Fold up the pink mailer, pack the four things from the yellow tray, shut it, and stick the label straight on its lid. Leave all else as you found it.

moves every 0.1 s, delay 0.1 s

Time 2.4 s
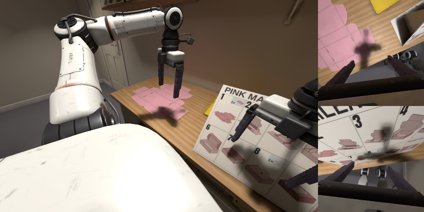C537 R571576288500600500546500411128e586527216 L511563364500600500546500411128e440507344 E563537

hold
E492500
E472501
E442502
E410504
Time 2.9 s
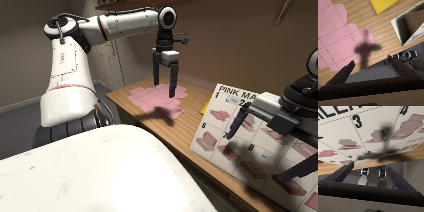C537 R565576295500600500555500416128e587527226 L497563365500600500555500416128e428507337 E557537

E382505
E362505
E352506
E351506
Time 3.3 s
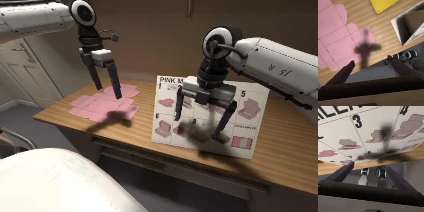C539 R519576319500600500591500459128e575526272 L424562341500600500591500459128e381507281 E524539

E360505
E378504
E405504
E439503
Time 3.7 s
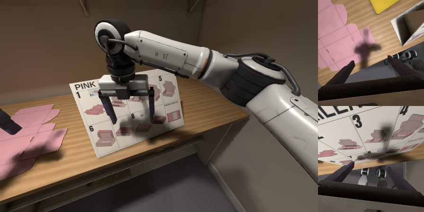C540 R467575315500600501599500514128e539526305 L375562283500600500599500514128e371506209 E492540

hold
hold
hold
hold
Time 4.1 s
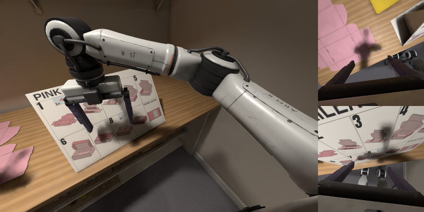C540 R458575311500600501597500525128e531526309 L370562269500600500597500525128e374506195 E486540

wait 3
B500500502
B500500506
B500500511
B500500516
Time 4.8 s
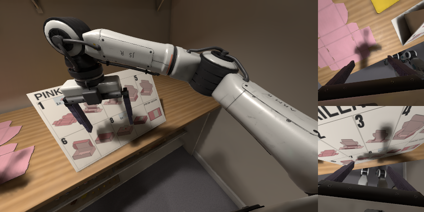C540 R458575311500600500597500525128e531526309 L370561269500600500597500525128e374506195 E486540

B500500522
L500500499 B500500528
B500500533
R499500499 B500500538
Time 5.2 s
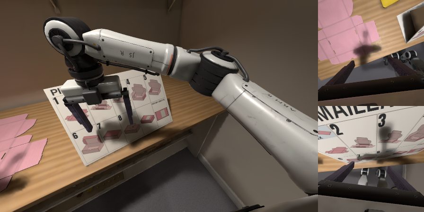C540 R458575311500600500597500525128e531526309 L370561269500600500597500525128e374506195 E486540

B500500543
B500500548
L499500499 B500500552
B500500556
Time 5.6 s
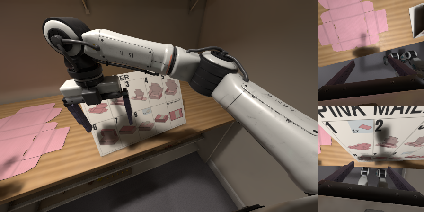C540 R458575311500600500597500525128e531525309 L370562269500600500597500525128e374507194 E486540

B500500560
B500500564
B500500568
B500500571
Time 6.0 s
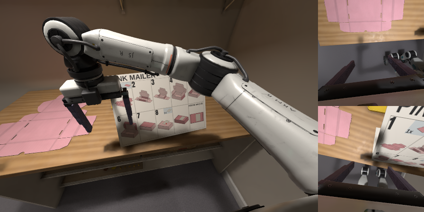C540 R458575311500600500597500525128e531525309 L370562269500600500597500525128e374507194 E486540

R499500500 B500500573
B500500576
B500500578
B500500580
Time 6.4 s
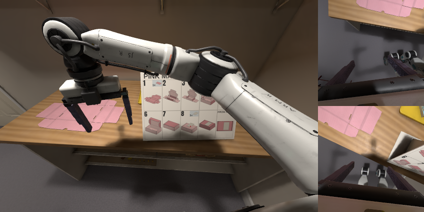C540 R458575311500600500597500525128e530525309 L370562269500600500597500525128e374507194 E486540

B500500581
L500500499 B500500582
B500500583
B500500584
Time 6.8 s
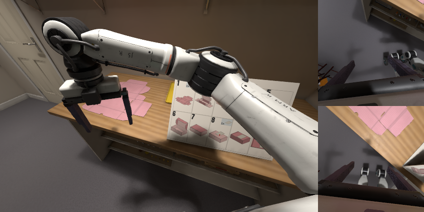C540 R458575311500600500597500525128e530525309 L370562269500600500597500525128e374507194 E486540

B500500583
B500500583
B500500582
B500500581
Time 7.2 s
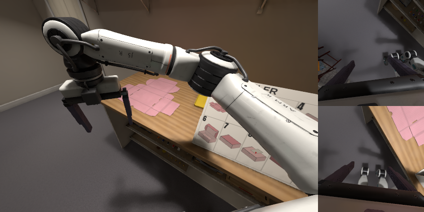C540 R458575311500600500597500525128e530525309 L370562269500600500597500525128e374507194 E486540

B500500579
B500500578
B500500575
B500500573
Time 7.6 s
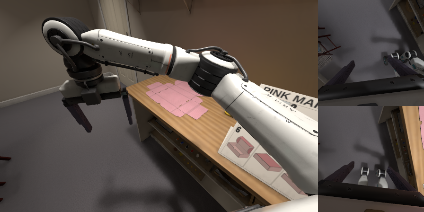C540 R458575311500600500597500525128e530525309 L370562269500600500597500525128e374507194 E486540

B500500570
B500500567
B500500563
L500500501 B500500559
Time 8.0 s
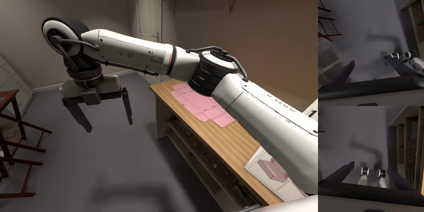C540 R458575311500600500597500525128e530525309 L370562269500600500597500525128e374507194 E486540

R501500500 B500500555
B500500551
L501500500 B500500546
B500500541
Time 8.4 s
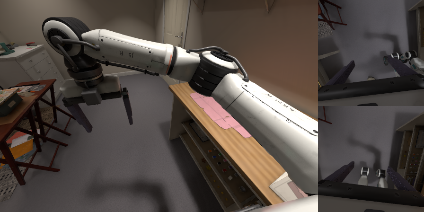C540 R458575311500600501597500525128e531525309 L370562269500600500597500525128e374507194 E486540

B500500537
B500500532
B500500526
L500500501 B500500520
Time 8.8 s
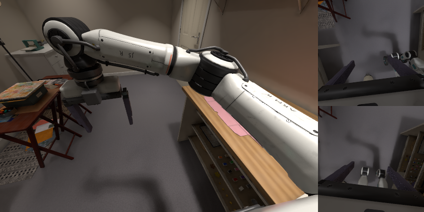C540 R458575311500600501597500525128e531526309 L370562269500600500597500525128e374507194 E486540

R501500501 B500500515
B500500510
B500500505
B503500501
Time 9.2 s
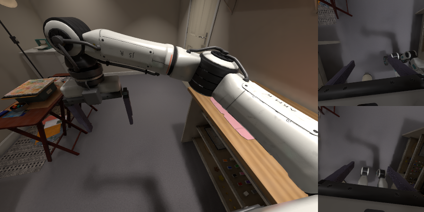C540 R458575311500600501597500525128e531526309 L370562269500600500597500525128e374506195 E486540

B509500500
L500500501 B516500500
B524500500
B531500500
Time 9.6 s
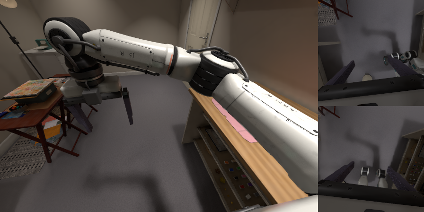C540 R458575311500600501597500525128e531526310 L370561269500600500597500525128e374506195 E486540

B538500500
B543500500
B549500500
B554500500
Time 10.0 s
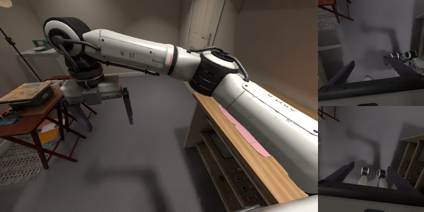C540 R458575311500600501597500525128e531526310 L370561269500600500597500525128e374506195 E486540

B558500500
B562500500
B565500500
B567500500
